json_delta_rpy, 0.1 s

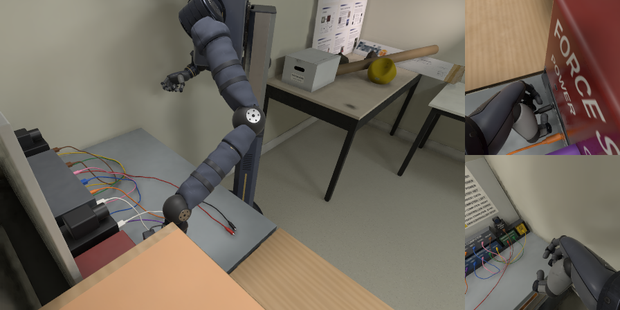R 281 -122 223, 3 85 -53, 100 -4 0, 15, tips 17 25 106, 18 68 107, 6 44 74, -10 40 66, -21 39 59. L 119 713 56, 65 9 -76, 68 -51 52, 11, tips 18 -29 107, 17 -65 108, 7 -44 71, -10 -40 62, -21 -39 55. Base. Camera -91 1106 786, 4 -81 -59, -99 -9 6

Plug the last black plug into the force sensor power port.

{"right": {"grip": 0.15}, "left": {"position": {"x": -6.8, "y": -3.6, "z": 6.3}, "rotation": {"roll": 0.5, "pitch": 0.2, "yaw": 0.0}}}
